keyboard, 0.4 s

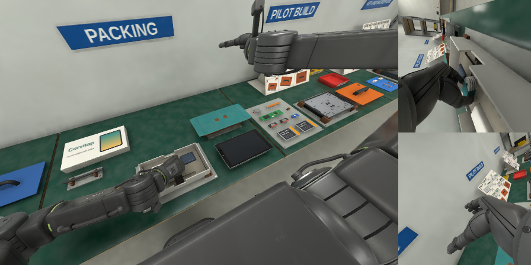R 106 141 488, -65 27 71, 74 2 67, 81, tips 13 -10 103, 18 89 104, 3 89 105, -11 90 102, -24 88 86. L -99 490 236, -27 75 60, -90 1 -43, 15, tips 11 -20 104, 12 -57 105, 6 -38 52, -8 -36 47, -18 -35 43. Base. Camera 525, 0 77 64, 100 0 0

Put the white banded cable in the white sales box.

L> z4 thumb -1 12 2 index -1 -11 2 ring 0 1 0
